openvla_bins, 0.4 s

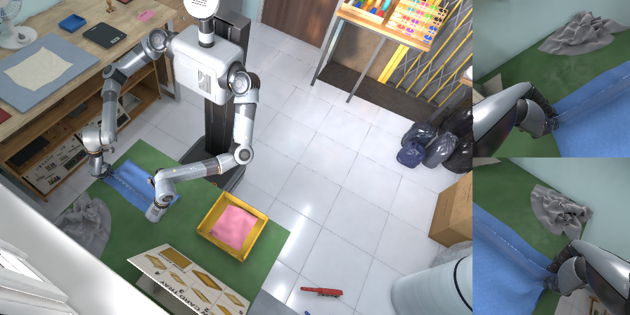R -600 78 1376, 23 34 91, -49 85 -19, 0, tips 16 36 124, 24 51 125, 6 47 124, -14 43 57. L -351 242 1294, -3 20 98, 57 -80 18, 0, tips 17 -38 123, 24 -50 125, 6 -45 123, -14 -43 56. Base. Camera 1274, 8 -53 -84

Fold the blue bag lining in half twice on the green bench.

117 138 110 100 112 135 65 127 102 135 131 152 132 128 152 132 128 126 135 123 131 115 103 112 135 64 127 145 130 130 107 130 128 108 130 128 129 133 128 128 128
